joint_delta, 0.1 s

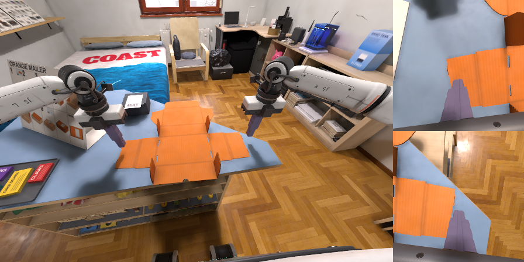R joints 85 48 -84 90 -93 91 -139, 511 -272 53, 1 2 -100, 0 -100 -2, 0. L joints 88 46 -88 90 -91 89 -136, 510 250 51, 1 -2 -100, 0 -100 2, 0. Torso joints 256. Base. Head -6 46. Camera 150 -8 466, 69 -7 -72, -10 -99 0

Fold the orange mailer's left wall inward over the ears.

R487533494531491496498500 L489536492535487494499500 B500500500
